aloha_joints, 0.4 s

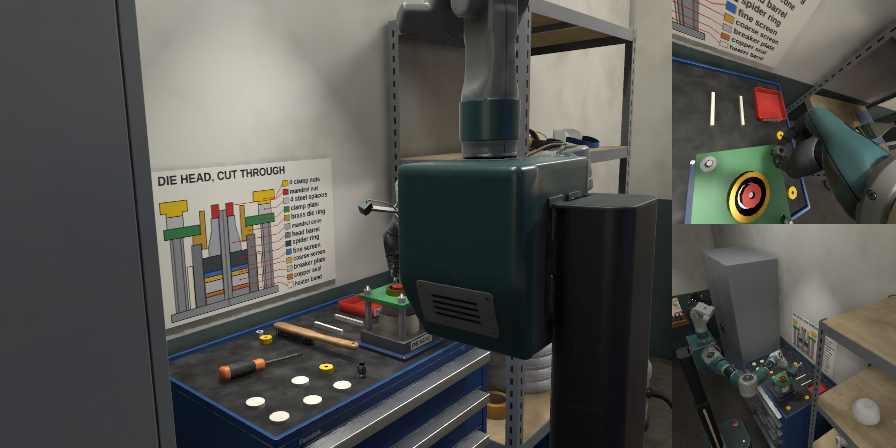R joints 109 78 -116 114 54 -73 80, 511 -382 166, 0 0 -100, 80 -59 0, 5, tips 15 32 124, 16 59 125, 6 45 63, -10 42 56, -22 42 51. Torso joints 848. Base. Camera -296 634 496, 69 -70 -16, -72 -70 -4
[1.901, 1.364, -2.020, 1.996, 0.935, -1.267, 1.401, 0.05, 0.015, 0.032, 0.124, 0.016, 0.059, 0.125, 0.006, 0.045, 0.063, -0.010, 0.042, 0.056, -0.022, 0.042, 0.051, 0.848, 0.000, 0.000, 0.000]

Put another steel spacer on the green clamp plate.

[1.897, 1.353, -2.021, 1.979, 0.946, -1.271, 1.387, 0.00, 0.018, 0.044, 0.120, 0.017, 0.048, 0.122, 0.006, 0.044, 0.063, -0.010, 0.043, 0.056, -0.022, 0.042, 0.051, 0.848, 0.000, 0.000, 0.000]
